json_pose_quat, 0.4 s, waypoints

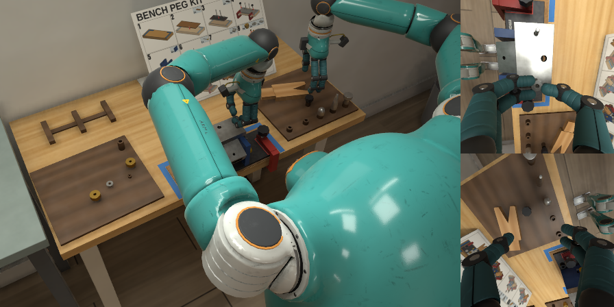R 514 -308 142, 0 0 -100, -93 38 0, 76, tips 0 -47 146, 12 46 147, -12 46 147. L 493 -44 129, 11 19 -98, 99 -5 10, 7, tips 0 14 129, 12 -11 131, -12 -9 131. Base. Camera -182 425 934, 54 -37 -75, -53 -85 3
{"right": {"position": [0.514, -0.308, 0.142], "rotation": [0.003, 0.558, -0.830, 0.001], "gripper": 0.076, "thumb": [0.000, -0.047, 0.146], "index": [0.012, 0.046, 0.147], "middle": [-0.012, 0.046, 0.147]}, "left": {"position": [0.493, -0.044, 0.129], "rotation": [0.030, -0.718, -0.687, -0.105], "gripper": 0.007, "thumb": [0.000, 0.014, 0.129], "index": [0.012, -0.011, 0.131], "middle": [-0.012, -0.009, 0.131]}, "base": [0.000, 0.000, 0.000]}

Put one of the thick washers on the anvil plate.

{"right": {"position": [0.515, -0.307, 0.142], "gripper": 0.077}, "left": {"position": [0.494, -0.043, 0.119], "rotation": [0.034, -0.721, -0.688, -0.080], "gripper": 0.000, "thumb": [0.000, 0.010, 0.127], "index": [0.012, -0.007, 0.129], "middle": [-0.012, -0.008, 0.130]}}
